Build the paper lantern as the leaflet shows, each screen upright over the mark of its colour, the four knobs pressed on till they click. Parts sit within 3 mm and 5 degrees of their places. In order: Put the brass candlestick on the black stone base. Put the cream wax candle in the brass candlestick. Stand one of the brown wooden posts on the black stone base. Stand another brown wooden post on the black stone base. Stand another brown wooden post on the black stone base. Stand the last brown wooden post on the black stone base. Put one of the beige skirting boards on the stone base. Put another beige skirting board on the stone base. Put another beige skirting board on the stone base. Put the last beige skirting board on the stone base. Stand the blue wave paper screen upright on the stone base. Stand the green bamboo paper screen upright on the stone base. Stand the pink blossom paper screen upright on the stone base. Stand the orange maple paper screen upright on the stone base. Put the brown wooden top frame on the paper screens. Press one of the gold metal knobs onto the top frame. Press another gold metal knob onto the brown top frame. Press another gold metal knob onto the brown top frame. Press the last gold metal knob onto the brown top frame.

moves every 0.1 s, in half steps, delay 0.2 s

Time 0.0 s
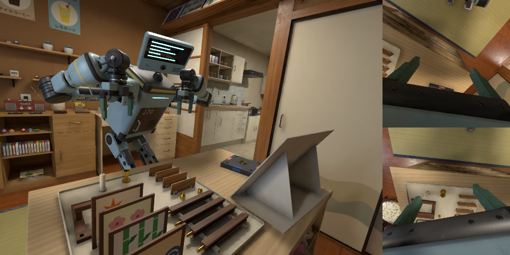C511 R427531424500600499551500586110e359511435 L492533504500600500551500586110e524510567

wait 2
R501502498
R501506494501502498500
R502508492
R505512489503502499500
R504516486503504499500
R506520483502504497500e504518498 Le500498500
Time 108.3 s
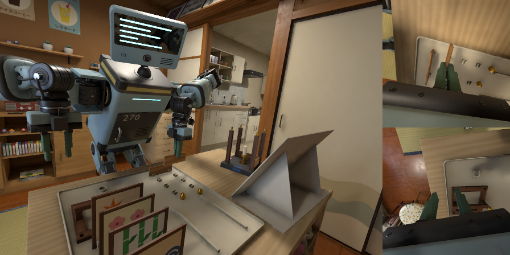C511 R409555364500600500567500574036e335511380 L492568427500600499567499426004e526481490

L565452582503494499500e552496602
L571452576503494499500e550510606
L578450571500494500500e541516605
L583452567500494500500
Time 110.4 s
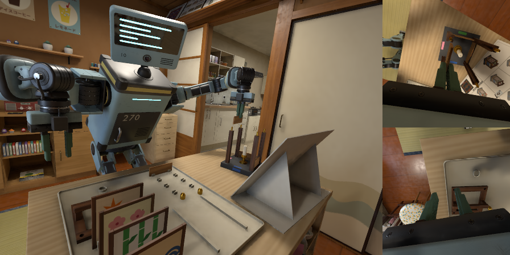C511 R409555364500600500567500574036e335511380 L565528474500600500579500439004e547485549

Le487468502
Le487466499
Le485464498
Le483466497
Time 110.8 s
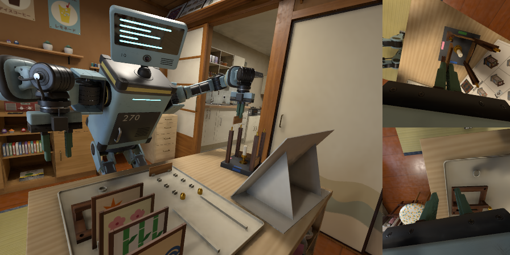C511 R409555364500600500567500574036e335511380 L565528474500600500579500439004e545481549

Le483466494
hold
Le494488499
hold
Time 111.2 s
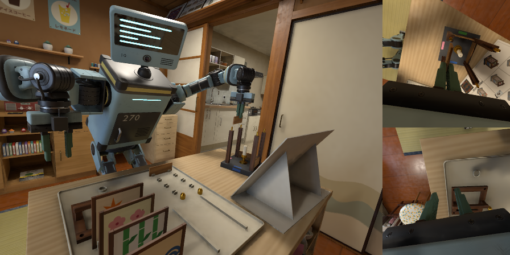C511 R409555364500600500567500574036e335512380 L565528474500600500579500439004e541473548

hold
hold
L500502500
L500506500
L500510500
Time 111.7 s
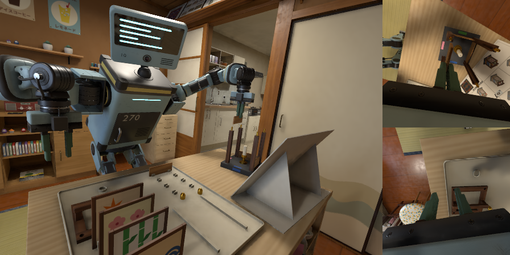C511 R409555364500600500567500574036e335511380 L565528474500600500579500439004e541472548

L500512500
L499512502e507512504
L499512502e507514504
L500512500e505510503
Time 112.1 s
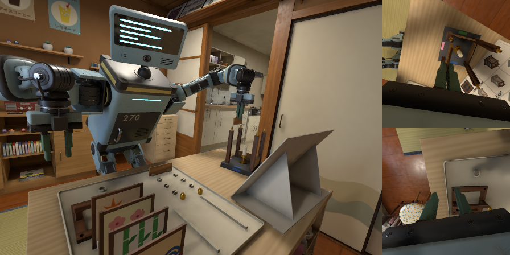C511 R409555364500600500567500574036e335511380 L565530474500600500579500439004e541472548

L498510499e504508500
L498510499e503508502
L500514500500498500500e505512503
L502512501e505510499
